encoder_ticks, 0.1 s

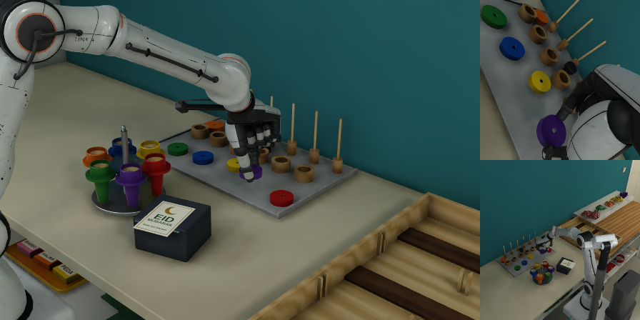R joints 13 18 101 27 38 -84, 699 -72 70, 9 -15 -98, 86 51 1, 27, tips 21 33 176, 21 99 177, 9 64 89, -15 61 80, -31 60 73. Torso joints 426. Base. Camera -351 -1011 779, 66 61 -44, 68 -73 0
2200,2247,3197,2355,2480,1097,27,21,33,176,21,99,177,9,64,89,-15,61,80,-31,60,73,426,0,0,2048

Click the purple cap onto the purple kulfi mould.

2204,2193,3236,2361,2536,1019,12,24,56,171,24,77,171,9,64,89,-15,62,79,-31,59,73,426,0,0,2048
